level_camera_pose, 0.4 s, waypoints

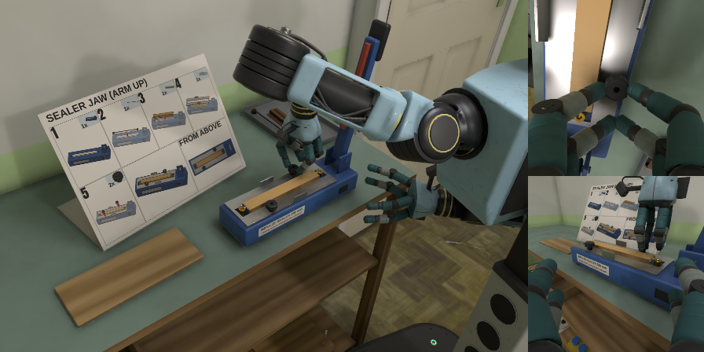R 259 665 803, -98 2 18, 18 -1 98, 112, tips 19 -66 131, 19 66 131, -19 66 131, -19 -66 131. L 108 672 916, 0 100 0, -78 0 63, 18, tips 19 18 131, 19 -17 131, -19 -6 127, -19 6 127. Base. Camera 757, 2 62 79, 100 -4 0
R565666451402502518518499598112t500500500i500500500m500500500r500500500 L527668479500600500422500563018t500500500i500500500m500500500r500500500 B500500500

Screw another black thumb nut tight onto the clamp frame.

L528668477500600500474500596003t500485494i500524490m500510495r500490494
